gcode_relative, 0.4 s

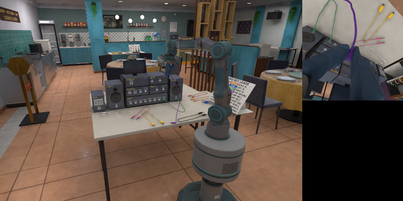R 452 252 1172, 25 11 -96, -40 91 0, 10. Base. Camera -973 705 1511, 91 -20 -36, -22 -98 -1

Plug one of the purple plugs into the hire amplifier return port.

G91 G1 X23.7 Y-10.7 Z-42.6 A-0.2 B0.1 C-2.9 S5.9
